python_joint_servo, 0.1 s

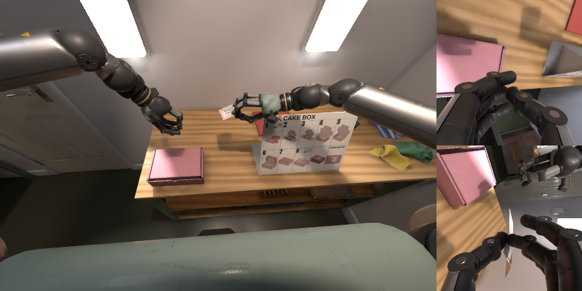R joints 79 68 -83 113 -29 28 76, 539 -109 1135, 18 90 -40, 18 37 91, 0, tips 0 -10 145, 23 23 146, 0 4 141, -23 23 146. L joints 113 48 -106 113 -59 21 -102, 517 122 1102, 7 -42 -90, 11 -90 43, 0, tips 0 4 144, 23 -1 145, 0 -9 147, -23 -3 145. Torso joints 790. Base. Head -4 54. Camera 128 -5 1507, 59 -4 -81, -7 -100 0
right.servo_j([1.387, 1.182, -1.456, 1.972, -0.502, 0.494, 1.319])
right.gripper.move(0.000)
right.move_thumb(0.000, -0.010, 0.145)
right.move_index(0.023, 0.023, 0.146)
right.move_middle(0.000, 0.004, 0.141)
right.move_ring(-0.023, 0.023, 0.146)
left.servo_j([1.975, 0.844, -1.855, 1.968, -1.037, 0.363, -1.786])
left.gripper.move(0.000)
left.move_thumb(0.000, 0.004, 0.144)
left.move_index(0.023, -0.001, 0.145)
left.move_middle(0.000, -0.009, 0.147)
left.move_ring(-0.023, -0.003, 0.145)
torso.move(0.790)
base.move(0.000, 0.000, 0.000)
head.move(-0.068, 0.941)

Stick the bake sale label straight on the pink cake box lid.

right.servo_j([1.342, 1.140, -1.497, 2.060, -0.405, 0.347, 1.381])
right.move_thumb(0.000, -0.005, 0.143)
right.move_index(0.023, 0.022, 0.146)
right.move_middle(0.000, -0.001, 0.139)
right.move_ring(-0.023, 0.022, 0.146)
left.servo_j([1.964, 0.872, -1.879, 1.957, -1.037, 0.354, -1.836])
left.move_thumb(0.000, -0.002, 0.141)
left.move_middle(0.000, -0.002, 0.145)
left.move_ring(-0.023, -0.002, 0.145)
torso.move(0.786)
